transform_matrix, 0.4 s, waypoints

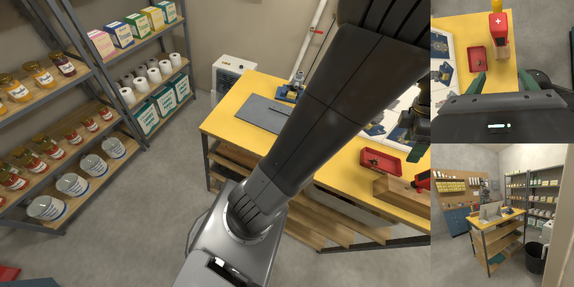R 384 -320 1137, -2 -41 -91, -100 4 0, 75. Base. Head 29 54. Camera -106 34 1518, 51 28 -81, 48 -88 0
matrix: -0.031 -0.999 -0.017 0.384 -0.912 0.035 -0.408 -0.320 0.409 0.003 -0.913 1.137; gripper: 0.075
base: 0.000 0.000 0.000
head: 0.500 0.950

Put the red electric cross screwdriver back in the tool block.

done
